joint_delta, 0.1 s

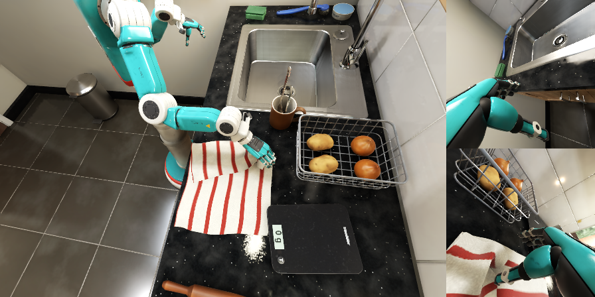R joints -23 38 54 82 25 -52 26, 152 -549 62, 7 -14 -99, 39 -91 15, 60, tips 10 -4 82, 14 66 83, 2 66 83, -8 66 80, -18 65 70. L joints 17 -2 -53 129 -21 -115 42, 253 -25 129, 0 0 -100, -100 0 0, 63, tips 10 8 81, 14 -69 82, 3 -70 83, -8 -70 80, -19 -69 68. Torso joints 449. Camera -58 -731 625, 21 43 -88, 81 -58 -9

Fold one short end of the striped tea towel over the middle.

R486554476434616499403499t500500500m500500499r500500500l500501500
